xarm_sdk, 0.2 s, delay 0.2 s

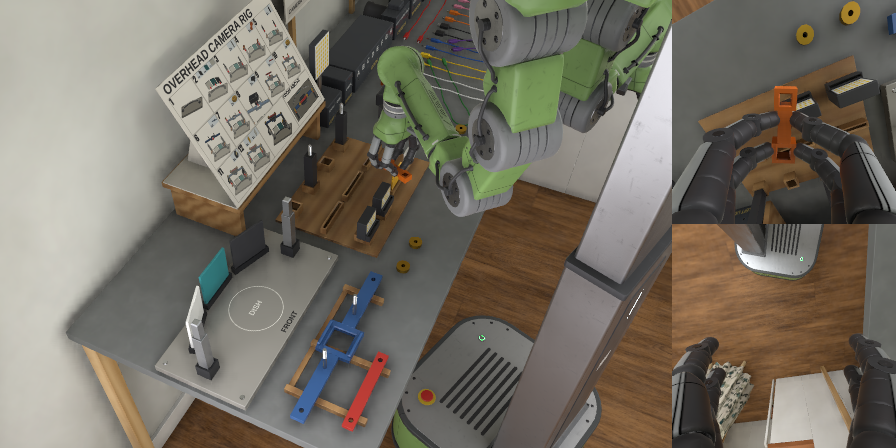R 84 -369 191, 0 0 -100, 98 17 0, 126, tips 18 -74 147, 18 74 147, -18 74 147, -18 -74 147. L 382 48 137, 0 -1 -100, 11 99 -1, 8, tips 19 12 146, 18 -12 146, -18 -18 146, -18 18 146. Base. Camera -277 937 1133, 46 -50 -73, -73 -69 0
right.set_servo_cartesian([83.8, -368.6, 191.2, -179.8, -0.1, 100.0])
right.set_gripper_position(850)
right.move_thumb(18.4, -73.9, 146.7)
right.move_index(18.4, 73.7, 146.7)
right.move_middle(-18.4, 73.7, 146.7)
right.move_ring(-18.4, -73.7, 146.7)
left.set_servo_cartesian([381.6, 48.5, 137.0, -179.6, 0.0, 173.8])
left.set_gripper_position(52)
left.move_thumb(18.7, 12.2, 145.6)
left.move_index(18.4, -11.5, 145.7)
left.move_middle(-18.4, -17.7, 145.8)
left.move_ring(-18.4, 18.0, 145.9)
base.move(0.0, 0.0, 0.0)

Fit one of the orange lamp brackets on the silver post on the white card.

right.set_servo_cartesian([84.1, -368.6, 191.2, -179.7, 0.0, 100.0])
right.move_middle(-18.4, 73.6, 146.7)
right.move_ring(-18.4, -73.6, 146.7)
left.set_servo_cartesian([437.9, 134.9, 193.9, -180.4, -0.1, 178.9])
left.set_gripper_position(0)
left.move_thumb(18.8, -8.2, 135.5)
left.move_index(18.4, 18.2, 128.9)
left.move_middle(-18.4, 12.8, 130.5)
left.move_ring(-18.4, -12.7, 130.5)
base.move(0.0, -0.1, 0.0)
